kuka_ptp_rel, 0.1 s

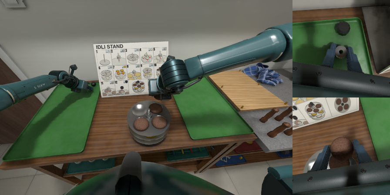R joints 114 33 -115 125 -117 72 99, 466 -106 158, 59 -2 -81, -3 -100 0, 54. L joints 81 37 -100 53 -83 36 -7, 707 297 25, 58 -21 -79, -35 -94 0, 26. Torso joints 326. Base. Camera 111 -9 478, 72 -8 -69, -11 -99 0

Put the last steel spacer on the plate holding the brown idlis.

R: PTP_REL {A1 0.67, A2 -1.27, A3 1.20, A4 0.31, A5 1.16, A6 -1.19, A7 -2.25}
R: GRIP(52.2)
L: PTP_REL {A1 0.00, A2 -0.05, A3 0.00, A4 -0.06, A5 0.01, A6 0.02, A7 -0.01}
L: GRIP(17.7)
